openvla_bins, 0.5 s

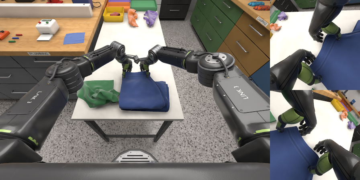R 68 -120 791, 6 68 73, -37 -66 65, 58, tips 15 11 124, 21 84 125, 4 85 125, -13 83 122, -27 84 109. L -57 -111 777, -12 76 64, -41 55 -73, 55, tips 15 -12 124, 21 -83 125, 4 -83 125, -12 -82 122, -26 -82 111. Base. Head 0 55. Camera 631, 0 -57 -82

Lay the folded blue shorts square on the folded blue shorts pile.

128 132 120 108 130 117 81 128 135 127 128 118 127 128 119 127 128 118 128 128 119 128 128 131 121 128 128 128 96 128 120 128 128 138 128 128 135 128 128 134 128 129 138 128 128 128 128 128 128
